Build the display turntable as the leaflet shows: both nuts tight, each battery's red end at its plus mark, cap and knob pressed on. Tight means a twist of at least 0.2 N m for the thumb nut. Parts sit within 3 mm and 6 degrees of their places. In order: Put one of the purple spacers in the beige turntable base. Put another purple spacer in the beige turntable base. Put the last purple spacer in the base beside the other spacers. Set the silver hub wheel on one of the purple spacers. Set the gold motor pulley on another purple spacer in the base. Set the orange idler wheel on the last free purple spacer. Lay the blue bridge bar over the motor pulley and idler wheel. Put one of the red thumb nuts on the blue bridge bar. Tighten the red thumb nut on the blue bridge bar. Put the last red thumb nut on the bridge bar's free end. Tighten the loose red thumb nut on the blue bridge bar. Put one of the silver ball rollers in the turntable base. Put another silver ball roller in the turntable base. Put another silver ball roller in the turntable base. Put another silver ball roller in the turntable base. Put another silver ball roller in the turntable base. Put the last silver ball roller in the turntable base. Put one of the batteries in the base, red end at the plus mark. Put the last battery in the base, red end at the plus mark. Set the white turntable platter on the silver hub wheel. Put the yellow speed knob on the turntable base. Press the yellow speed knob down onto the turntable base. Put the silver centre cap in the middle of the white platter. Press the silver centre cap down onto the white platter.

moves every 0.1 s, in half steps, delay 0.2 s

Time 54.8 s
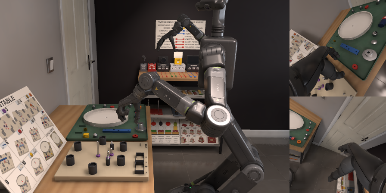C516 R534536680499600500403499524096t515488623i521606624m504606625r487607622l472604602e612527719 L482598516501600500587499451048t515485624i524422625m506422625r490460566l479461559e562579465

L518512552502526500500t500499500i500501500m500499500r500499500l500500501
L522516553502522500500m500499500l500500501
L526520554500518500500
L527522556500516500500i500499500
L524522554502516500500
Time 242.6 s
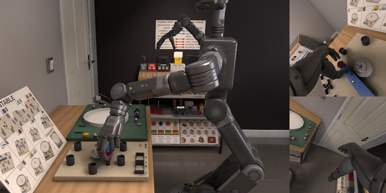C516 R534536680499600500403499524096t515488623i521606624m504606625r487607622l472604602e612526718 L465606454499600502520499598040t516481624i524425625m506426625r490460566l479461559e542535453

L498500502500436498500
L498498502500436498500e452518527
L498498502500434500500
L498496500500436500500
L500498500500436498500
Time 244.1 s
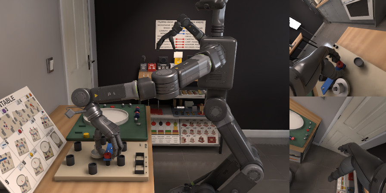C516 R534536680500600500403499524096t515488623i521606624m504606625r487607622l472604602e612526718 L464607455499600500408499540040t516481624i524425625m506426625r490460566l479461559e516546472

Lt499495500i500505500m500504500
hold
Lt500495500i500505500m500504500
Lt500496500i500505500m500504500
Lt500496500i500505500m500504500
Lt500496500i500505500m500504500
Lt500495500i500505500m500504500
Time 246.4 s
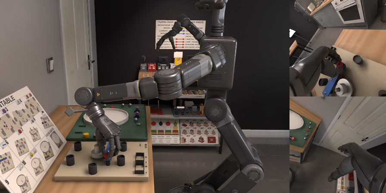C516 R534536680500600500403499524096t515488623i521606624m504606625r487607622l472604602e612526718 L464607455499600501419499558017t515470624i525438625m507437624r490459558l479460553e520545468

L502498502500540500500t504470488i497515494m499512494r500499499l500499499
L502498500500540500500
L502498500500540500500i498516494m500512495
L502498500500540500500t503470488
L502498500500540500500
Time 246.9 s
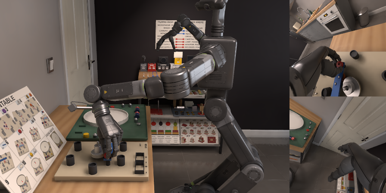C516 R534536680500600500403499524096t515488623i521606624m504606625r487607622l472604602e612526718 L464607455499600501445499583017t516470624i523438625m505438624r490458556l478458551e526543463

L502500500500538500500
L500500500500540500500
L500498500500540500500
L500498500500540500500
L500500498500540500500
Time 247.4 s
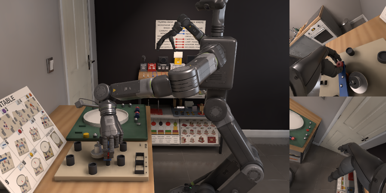C516 R534536680500600500403499524096t515488623i521606624m504606625r487607622l472604602e612526718 L464607455500600501478499597017t515470624i525438625m506437624r490458556l478458551e533540458

L500500498500540500500
L500500498500538502500
L500500500500540502500
L500500500500540500500
L500500498500540500500
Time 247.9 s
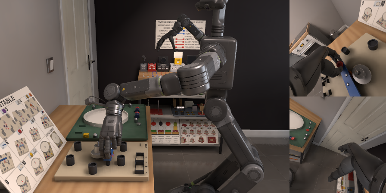C516 R534536680499600500403499524096t515488623i521606624m504606625r487607622l472604602e612526718 L465607455499600501513499599017t515470624i525438625m506437624r490458556l478458551e540536454

L500500498500540500500
L498500500500540500500
L498500500500538500500
L498500500500540500500
L498498500500540500500
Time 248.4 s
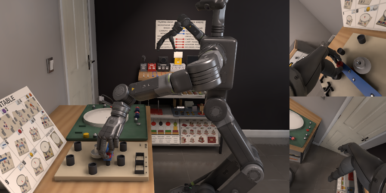C516 R534536680499600500403499524096t515488623i521606624m504606625r487607622l472604602e612526718 L465607455500600501548499588017t515470624i525438625m506437624r490458556l478458551e547532451

L500498500500540500500
L500500500502540500500
L498500500502540500500
L498500500500538500500e522494496
Re494506501 L498498500500540500500
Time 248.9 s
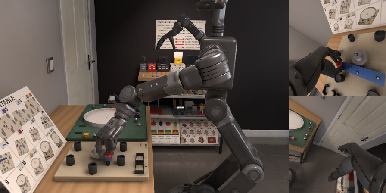C516 R534536680499600500403499524096t515488623i521606624m504606625r487607622l472604602e612526718 L465607455501600501576498565017t515470624i525438625m506437624r490458556l478458551e553527449

L498498500500540500500
L498500500500540500500
L498500500500540500500e512498498
L498500502500540500500
L498500502500538500500
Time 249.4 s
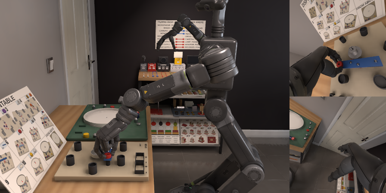C516 R534536680499600500403499524096t515488623i521606624m504606625r487607622l472604602e611527719 L465607454501600501594499534017t515469624i525438625m506437625r490458556l478458551e557525449

L498500502500540500500
L498500502500540500500t504477492i497513496m500510496r499499499
L498500502500540500500t504479493i497511496m500508496
L498500502500540500500
L498500502500540500500t503479493i497512496
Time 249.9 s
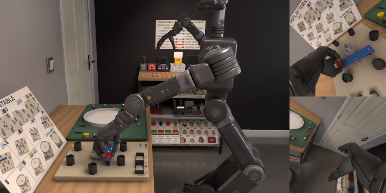C516 R534536680499600501403499524096t515488623i521606624m504606625r487607622l472604602e611528719 L465607454501600500600499499017t515470624i525438625m506437625r490457556l478458551e558525449

L498500502500542500500
L498500502500542500500
L497500505500542500500t502478492i498513496m499509497
L497500505500540500500t502475490i498514495m499510496
L499500504500540500500t503472489i497516495m499511496
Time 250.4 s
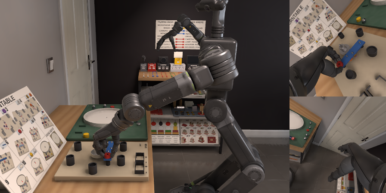C516 R534536680499600500403499524096t515488623i521606624m504606625r487607622l472604602e611528719 L465608454501600500593499464017t516470624i524437625m506437624r489457555l478458550e555528449

L498500502500540500500t503470488i497516494m500512495
L496500503500542500500
L496500503498542498500
L498500502498540498500
L498500502500540500500e464512513
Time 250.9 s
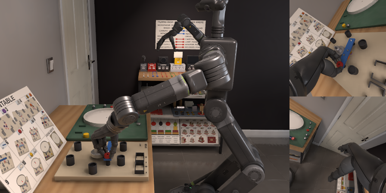C516 R534536680499600501403499524096t515488623i521606624m504606625r487607622l472604602e611528719 L464607454501600500574499433017t516470624i524438625m506438624r489457555l478458550e549532451

L498500502500540500500
L498500502500540500500
L499500504498540498500
L501500504498540498500
L499500504500540500500
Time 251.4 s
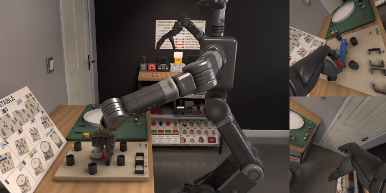C516 R534536680499600501403499524096t515488623i521606624m504606625r487607622l472604602e612526718 L464607454501600500546500411017t516470624i524438625m506438624r489457555l478458550e539536454

L499500504500540500500e452512525
L501500504498542498500
L501500504498542498500t500470487m500510495
L501500504500542498500
L501500504500540498500
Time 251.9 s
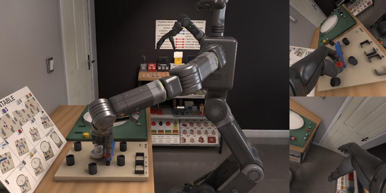C516 R534536680499600501403499524096t515488623i521606624m504606625r487607622l472604602e612526718 L464607454500600499511499401017t518470624i524438625m506439624r489457555l478458550e528540461

L501500504498534498500
L500500502498524500500
L500498502498514500500t497470488
hold
hold
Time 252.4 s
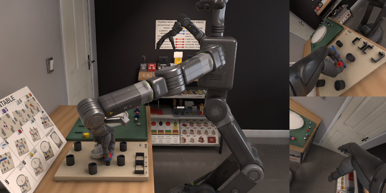C516 R534536680500600501403499524096t515488623i521606624m504606625r487607622l472604602e612526718 L464608454500600499483499401016t519470624i524438625m506439624r489457555l478458550e519542469

Lt496476491i498512496m500508497
Lt498491498i499505499m500503499
Lt500501500i500499500m500499500
Lt500501500i500499500
Lt500501500i500498500m500498500
Lt499501500i500498500m500498500
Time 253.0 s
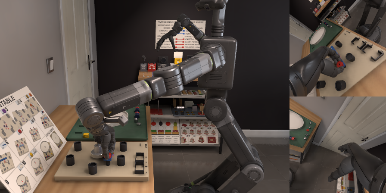C516 R534536680500600500403499524096t515488623i521606624m504606625r487607622l472604602e612526718 L464607454500600499482499402020t520472625i524437626m506438624r489457555l478458550e519542469

Lt499504499i500495499m500494500r500501501l500500501
Lt497510500i500491500m500490501r500502504l500501504
Lt496508500i500492500r501503505l501503504
L500498502t497504500r500501506l501501504
Lt498500500i500498500m500498500
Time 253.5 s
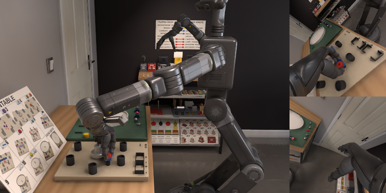C516 R534536680500600500403499524096t515488623i521606624m504606625r487607622l472604602e612526718 L464608454500600498482499402038t517481624i524428625m506428625r490459559l478460554e519542469

Lr500500502l500500502
Lr500500502l500500502
Lr500500502
Lr500500502l500500502
Lr500500502
L500498502500498500500
L500498502500488500500l501501501
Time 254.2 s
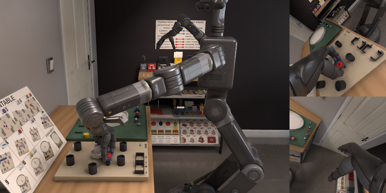C516 R534536680500600500403499524096t515488623i521606624m504606625r487607622l472604602e612526718 L464608454500600498482498402040t516481624i524426625m506426625r490459565l478460558e519542469

L500496502500474500500
L500496502500456500500
L500494502500442500500
L500496500500434500500
L500496500502432502500
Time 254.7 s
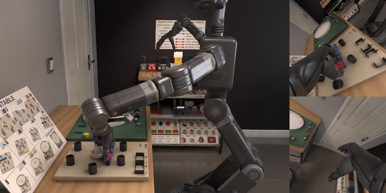C516 R534536680500600500403499524096t515488623i521606624m504606625r487607622l472604602e612526718 L464607454501600498511498401040t516481624i524426625m506426625r490459566l479461559e529540460

L500498502502432502500
L498498502500434502500
L498498502500434500500
L498496502500432500500
L498498502500432500500
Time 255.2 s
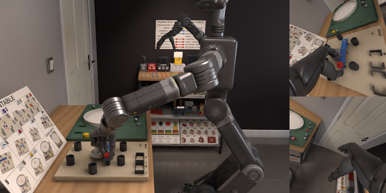C516 R534536680500600500403499524096t515488623i521606624m504606625r487607622l472604602e612526718 L464607454502600499565498424040t516481624i524426625m506426625r490459566l479461559e546532452

L500500502500432500500e546480487
Re494506501 L500500500500436500500
L500498500498440502500
L498496500498448502500
L498500502500456500500
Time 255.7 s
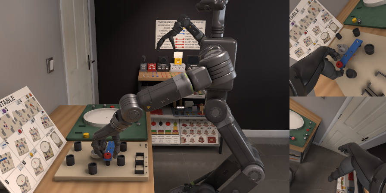C516 R534536680499600501403499524096t515488623i521606624m504606625r487607622l472604602e611527719 L465607454502600500596498473040t516481624i524426625m506426625r490459566l479461559e556526449

L496498503502472500500
L498498502
L500500500500496500500
hold
hold
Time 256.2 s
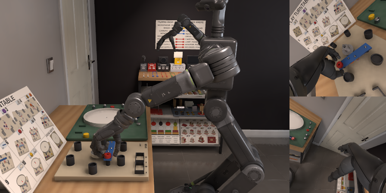C516 R534536680499600501403499524096t515488623i521606624m504606625r487607622l472604602e611527719 L465607454501600501600499494040t516481624i524426625m506426625r490459566l479461559e557524449

hold
L498500500t499495500i500505500m500504500
L498502500
Lt500495500i500505500m500504500
Lt500496500i500505500m500504500
Lt500496500i500505500m500504500
Lt500496500i500505500m500504500
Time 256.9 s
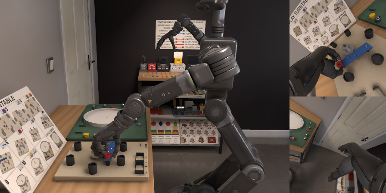C516 R534536680499600501403499524096t515488623i521606624m504606625r487607622l472604602e611527719 L465608454501600501600499494030t515476624i524431625m506430625r490459566l479461559e557524449

Lt500496500i500505500m500504500
Lt500500499i499500500m500504500
Lt500501500m500504501
Lm500505500
Lt502483496i499510498m500506497r500500499l500500499
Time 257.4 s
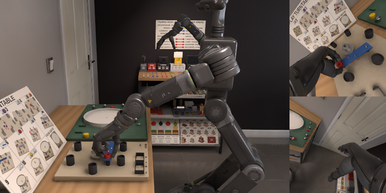C516 R534536680499600501403499524096t515488623i521606624m504606625r487607622l472604602e611527719 L465608454501600501600499494022t515473624i524435626m506436625r490459566l479461559e557524449

Lt503470489i498516495m499512493r500500497l500500497
Ll501500497
L500498502500508500500t504469488i498516494m499514493r500500497
L498498502500522500500t505469487i498517494m500515493r500500497l501499497
L498498502500532500500t505468486i498519493
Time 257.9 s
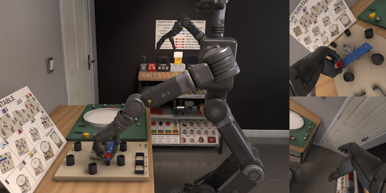C516 R534536680499600501403499524096t515488623i521606624m504606625r487607622l472604602e611527719 L465608454501600501600499494017t514470624i523437625m506438624r490460563l479461557e557524449

L499498504500536500500t504466484i497520492m499515493r500500497l500500498
L499498504500538498500t503462482i496522491m499516492r500499497l500500498
L501498506500538498500t502460479i496525489m499517491
L501498504500538500500r500499497l500499498
L501498506500540500500
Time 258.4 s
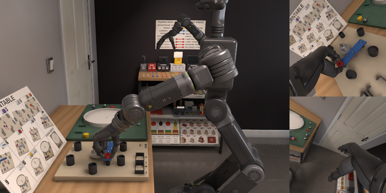C516 R534536680499600501403499524096t515488623i521606624m504606625r487607622l472604602e611527719 L464608453501600500594499466017t519469624i523435626m506440624r490459559l479460553e555527449

L504498509500540498500t497461479i496528488m500512494r500499498l500499499
L504498511500540498500t494461479i495529487m500506497
L503498514500540498500
L503498514499540496500t490462480m500504498r499499499l500499500
L505498517501534496500t496461479i497528489m500507495
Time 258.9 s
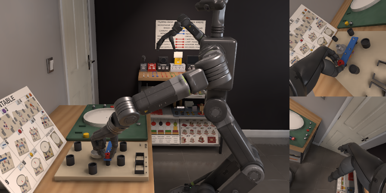C516 R534536680500600501403499524096t515488623i521606624m504606625r487607622l472604602e612527718 L464608452500600499579500439013t526468623i523433626m506447621r490458556l479459551e550530450

L507498517501522496500
L510498519m499503498
Lm500500501
hold
hold
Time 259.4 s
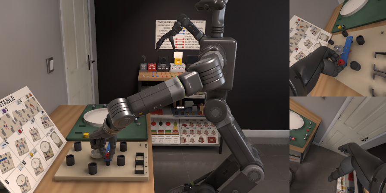C516 R534536680500600501403499524096t515488623i521606624m504606625r487607622l472604602e612527718 L463608452499600499569500427008t526466623i521431627m505455616r489457556l478458551e548532451

L505498515t497472488i499522493
L502496512t498490497i500508498
Lt500501500i501499500
L500496510t500501500i501498500m500498500
Lt500501499i501497500m500497500
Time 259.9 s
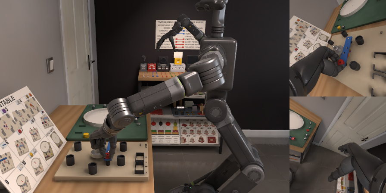C516 R534536680500600501403499524096t515488623i521606624m504606625r487607622l472604602e612527718 L463608452500600499568500426009t526467623i520431627m506455617r489457556l478458551e547532451

L502496512t500501499i500497500m500495501
L502494512t498505500i500495500m501487504r500501501l500501501
L502494512t493512501i501491499m501477507r500501502l500500503
L503494514t492511501i502491498m501465509r500502506l500501503
Lt493507501i502497499m501461509r500501504l501502506
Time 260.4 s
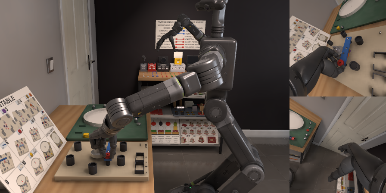C516 R534536680500600501403499524096t515488623i521606624m504606625r487607622l472604602e612527719 L464608452501600499567499426018t525473623i521426627m505453615r490458557l478459552e547533451

L501502506t495502501i502503500m500466507r501502504
L498502500i501505500m500497501r501501503l500500503
Lm500510500r500501503l500500502
Lt499500500m500513500
Lr500499502
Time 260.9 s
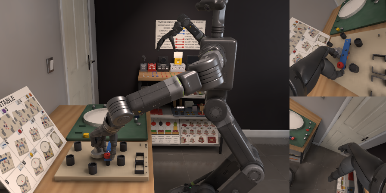C516 R534536680500600500403499524096t515488623i521606624m504606625r487607622l472604602e611527719 L464607454501600499566499425047t516482625i524424625m506415626r490460563l478460558e547533451

L500498502t499495500i500504500l501500501
L501500504t500496500m500506500
Lt500496500i500504500
Lt500495500i500504501m500506500
L500500502i500504501m500506500
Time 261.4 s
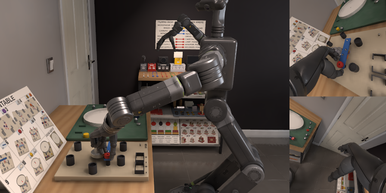C516 R534536680499600501403499524096t515488623i521606624m504606625r487607622l472604602e611527719 L464608454501600499566499425035t515478625i524428625m506427626r490460566l479461560e547532451

Lt500495500i500505500m500506500
Lt500495500i500507500m500506500
Lt500499500i500507500m500506500
Li500507500m500506500
Lt501490498i499504499m500504498l500500499
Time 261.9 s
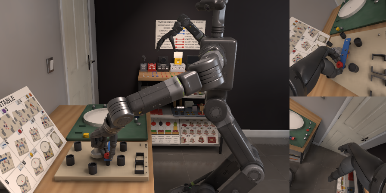C516 R534536680499600500403499524096t515488623i521606624m504606625r487607622l472604602e611527719 L464608454501600499567499425022t515473625i524435626m506436626r490460566l479461560e547532451

Lt503474491i498509496m500510494r500500498l500500498
L500500500t505462483i497515493m499516491r500500497l500500497
Lt505461482i498517493m499518491
Lt503465485r500500497l501500497
Lt502471489i498513495m499516493r500500497
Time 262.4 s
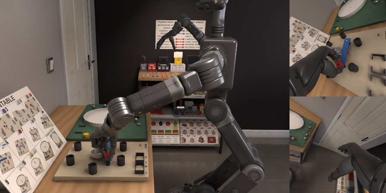C516 R534536680499600501403499524096t515488623i521606624m504606625r487607622l472604602e611527719 L465608454501600500566499425017t516470624i524438625m506437625r490460563l479461557e547532451

Lt502473490i497511496m499515494l501499498
Lr500500497l500500498
L498498502500506500500l500500498
L496498503500514500500
L496498503500522500500t501472489r499499498l500499498
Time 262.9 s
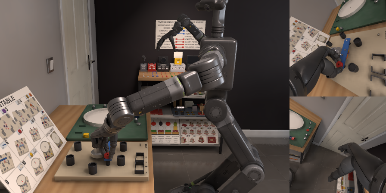C516 R534536680499600501403499524096t515488623i521606624m504606625r487607622l472604602e611527719 L464608454501600499565499424017t516470624i524439625m507437626r491460559l479460553e547533451

L496498503500526500500
L496498503500528500500t500468487i498514495m499515493e468508512
Re500498500 L496498503500528498500t500470488i498513495r500499499l500499499
L499498504500520498500t500469487i498514495
L501498504500510500500t499465484i497516494m498516492r500498499
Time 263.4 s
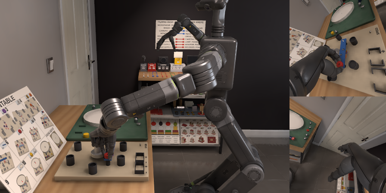C516 R534536680499600501403499524096t515488623i521606624m504606625r487607622l472604602e612526718 L464608454501600499547499412017t518470624i524438625m507439625r490459557l479459551e540535454

L501498504t499462482i497518493m498517491
hold
hold
L499498504500510500500t499463482
L499498504500520500500
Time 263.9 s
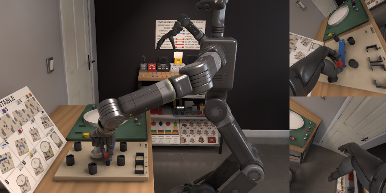C516 R534536680499600501403499524096t515488623i521606624m504606625r487607622l472604602e611527719 L464608454501600499543499410015t518470624i525439625m504440625r490457556l478458551e540536454

L499498504500524498500
L499498504500522498500e472504515
L499498504500516500500
Lt496463482
hold
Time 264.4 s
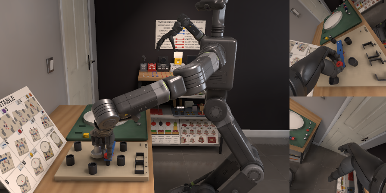C516 R534536680499600501403499524096t515488623i521606624m504606625r487607622l472604602e612526719 L464608454501600500528499404015t520469624i525438625m504441625r490457556l478458551e534538457

hold
Lt494463483
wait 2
L501498504498508500500t493463482
L501498504498512500500
L500498502500514498500
L500498502500514498500t492464482
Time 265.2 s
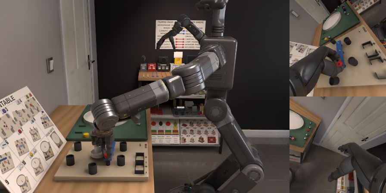C516 R534536680499600501403499524096t515488623i521606624m504606625r487607622l472604602e612526718 L464608454500600499525499403015t519469624i525438625m504440625r490457556l478458551e533538458

hold
hold
L501498504500502500500
Lt491464482
hold
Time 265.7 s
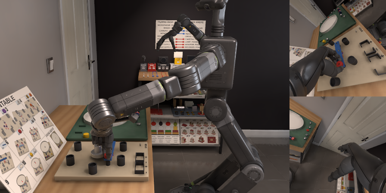C516 R534536680499600501403499524096t515488623i521606624m504606625r487607622l472604602e612527719 L464608454501600499519499402015t519469624i525438625m504440625r490457556l478458551e531539459

hold
Lt496472489i497514495m502514493
Lt496490497i499505499m501505498
Lt500501500i500499500m499500500
Li500499500m499499500
L500498502t499501500i500498500m499498500
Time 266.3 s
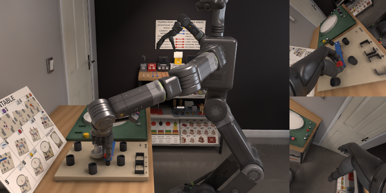C516 R534536680500600501403499524096t515488623i521606624m504606625r487607622l472604602e612527719 L464608454501600499519499402016t519471624i525438625m504440625r490457556l478458551e531539459

Lt498501500i500497500m500497500
Lt498505500i500494500m500494500r500501501l500501501
Lt497508499i500491500m501490500r500503503l501502503
Lt497506500i499493500m502492500r500502506l500502505
Lm502495500r500501504l500501503
